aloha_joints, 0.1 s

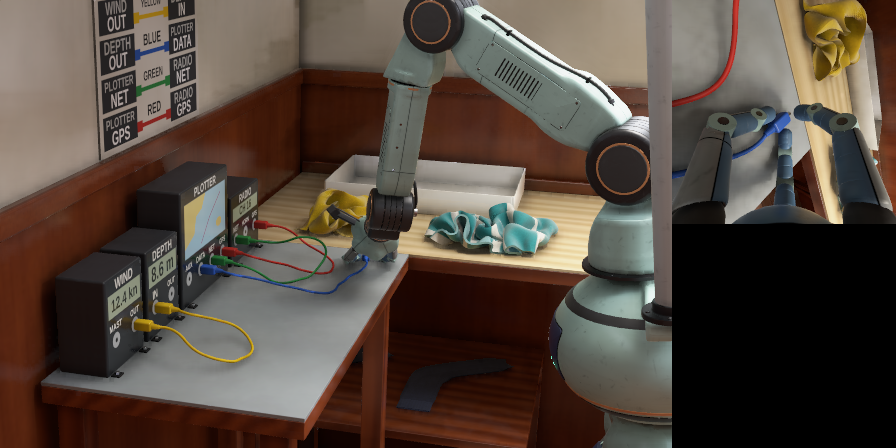R joints 14 46 119 57 -49 53, 455 -289 840, 33 -75 -57, -68 -61 41, 26, tips 0 -20 146, 19 11 147, -18 12 147. Torso joints 280. Base. Camera 15 1643 1487, 24 -93 -29, -97 -26 2
[0.242, 0.801, 2.071, 0.989, -0.856, 0.931, 0.18, 0.000, -0.020, 0.146, 0.019, 0.011, 0.147, -0.018, 0.012, 0.147, 0.280, 0.000, 0.000, 0.000]

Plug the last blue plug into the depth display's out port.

[0.246, 0.811, 2.067, 0.984, -0.856, 0.934, 0.10, 0.000, -0.018, 0.147, 0.016, 0.010, 0.146, -0.016, 0.009, 0.146, 0.280, 0.000, 0.000, 0.000]
